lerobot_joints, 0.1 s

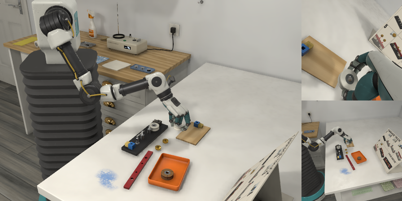R joints 21 13 87 -8 -77 34, 540 -377 76, 1 0 -100, 82 -58 1, 40, tips 15 18 124, 24 74 125, 6 72 125, -10 42 57, -22 41 52. Torso joints 443. Base. Camera 364 -1542 825, 4 88 -47, 100 -4 1
{"j1.pos": 21.1, "j2.pos": 13.3, "j3.pos": 86.8, "j4.pos": -7.7, "j5.pos": -76.5, "j6.pos": 33.6, "grip.pos": 42, "thumb_x.pos": 14.9, "thumb_y.pos": 17.8, "thumb_z.pos": 124.3, "index_x.pos": 23.5, "index_y.pos": 73.8, "index_z.pos": 125.3, "middle_x.pos": 5.8, "middle_y.pos": 71.6, "middle_z.pos": 125.2, "ring_x.pos": -10.2, "ring_y.pos": 41.6, "ring_z.pos": 56.8, "little_x.pos": -21.5, "little_y.pos": 41.1, "little_z.pos": 51.6, "t1.pos": 442.7, "forward.pos": 0.0, "left.pos": 0.0, "turn_left.pos": 0.0}

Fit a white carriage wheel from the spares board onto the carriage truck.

{"j1.pos": 14.7, "j2.pos": 17.7, "j3.pos": 94.9, "j4.pos": -3.6, "j5.pos": -78.7, "j6.pos": 35.2, "grip.pos": 26, "thumb_x.pos": 14.9, "thumb_y.pos": 39.8, "thumb_z.pos": 119.3, "index_x.pos": 22.4, "index_y.pos": 62.5, "index_z.pos": 123.2, "middle_x.pos": 5.4, "middle_y.pos": 60.5, "middle_z.pos": 122.1, "ring_x.pos": -10.4, "ring_y.pos": 41.9, "ring_z.pos": 56.7, "little_x.pos": -21.3, "little_y.pos": 41.5, "little_z.pos": 51.0, "t1.pos": 442.7, "forward.pos": 0.2, "left.pos": -0.1, "turn_left.pos": 0.0}
